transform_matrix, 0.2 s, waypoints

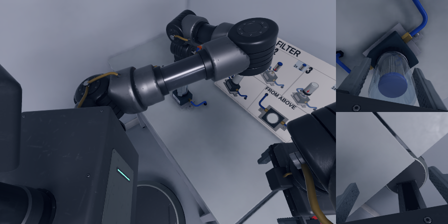R 455 43 1109, 0 0 -100, 0 -100 0, 110. L 299 506 933, -1 0 -100, -37 -93 1, 65. Base. Camera 248 -18 1524, -3 56 -83, 100 -4 -6
right matrix: 1.000 0.000 0.000 0.455 0.000 -1.000 0.000 0.043 0.000 0.000 -1.000 1.109; gripper: 0.110
left matrix: 0.929 -0.371 -0.011 0.299 -0.371 -0.929 -0.004 0.506 -0.009 0.008 -1.000 0.933; gripper: 0.065
base: 0.000 0.000 0.000

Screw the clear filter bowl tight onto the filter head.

left matrix: 0.995 -0.100 -0.010 0.299 -0.100 -0.995 -0.007 0.505 -0.009 0.008 -1.000 0.934
